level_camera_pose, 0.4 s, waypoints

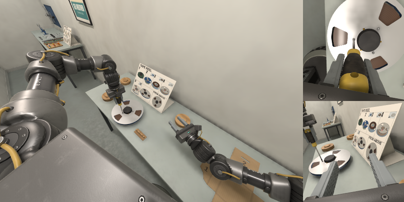R 139 538 355, -50 9 86, 87 0 50, 55. L -235 560 538, 0 100 0, 79 0 61, 33. Base. Head 30 46. Camera 749, 0 72 69, 100 0 0
R535635339450509586587500550055 L441640384500600500579500561033 B500500500 E500500

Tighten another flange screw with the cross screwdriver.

L441640385500600500504500600000 B500500501
